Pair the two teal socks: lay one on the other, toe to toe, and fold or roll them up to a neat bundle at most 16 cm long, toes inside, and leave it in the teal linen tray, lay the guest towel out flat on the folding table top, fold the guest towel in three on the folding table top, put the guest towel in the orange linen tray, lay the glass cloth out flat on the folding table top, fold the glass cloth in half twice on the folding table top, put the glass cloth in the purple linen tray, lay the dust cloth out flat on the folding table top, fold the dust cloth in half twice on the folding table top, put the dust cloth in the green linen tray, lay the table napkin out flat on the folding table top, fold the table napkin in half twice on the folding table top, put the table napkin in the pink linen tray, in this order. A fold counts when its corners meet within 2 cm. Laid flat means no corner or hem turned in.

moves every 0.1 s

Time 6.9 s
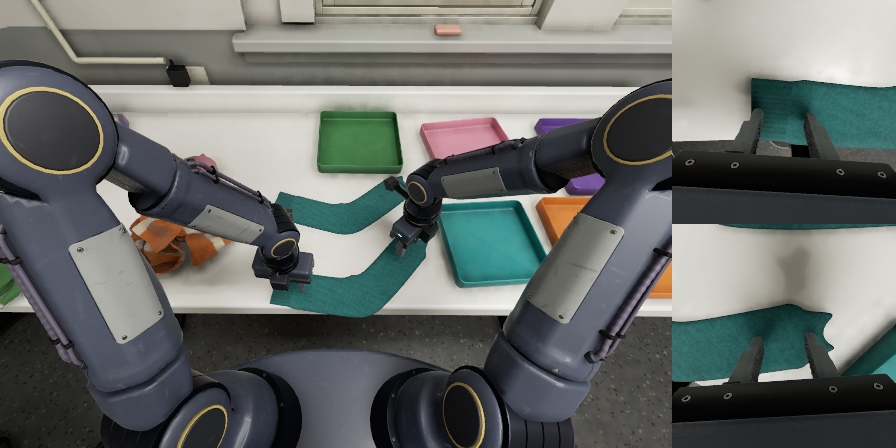C556 R541669347500600500573500569046e574552307 L473669321500600500599500487046e440543300 E500556

R500506499 L500505498
R500506499 L500505499
R499505500 L500506499
R499505500 L500506499
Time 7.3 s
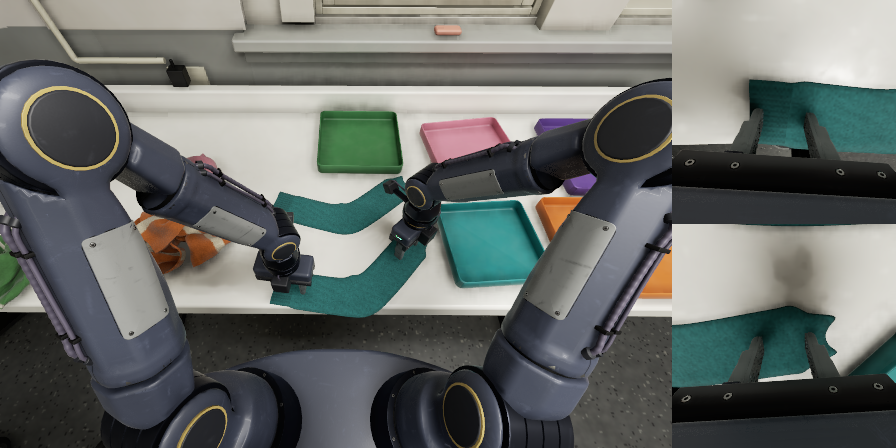C556 R541672347500600500573500569046e574553308 L474672321500600500599500488046e442544302 E500556

R500505500 L500505498
R500499499 L500500499
hold
hold
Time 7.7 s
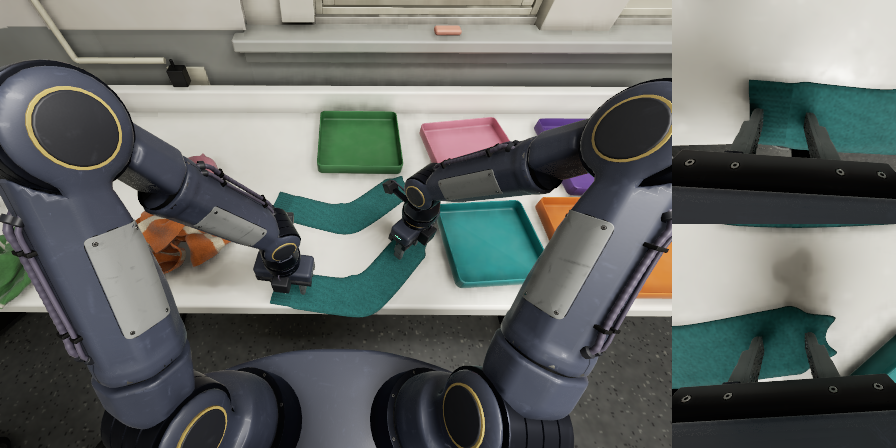C556 R541672347500600500573500569046e574553309 L474672321500600500599500488046e442544302 E500556

hold
R500499499
hold
R500500499
R500501499
L500501499
R500501499
R500502499500500500494 L500501499500500500495
L500502499
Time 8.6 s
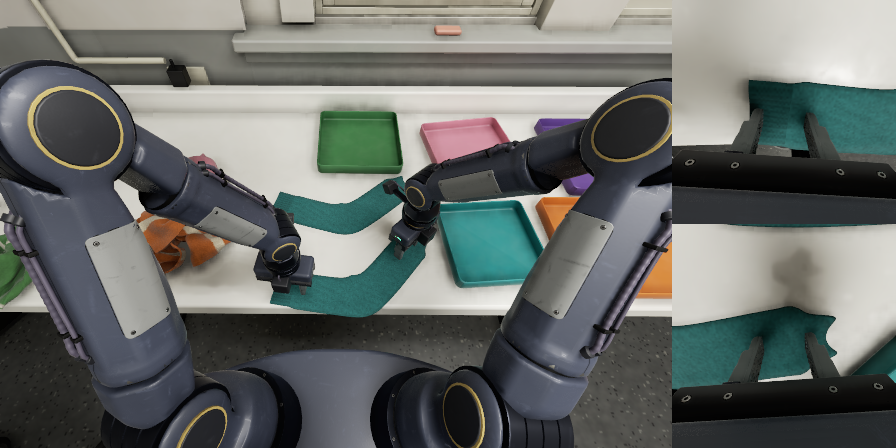C556 R541672347500600500573500569046e574553309 L474672321500600500599500488046e442544302 E500556

L500502499500500500495
L500501499
L500501499500500500497
hold
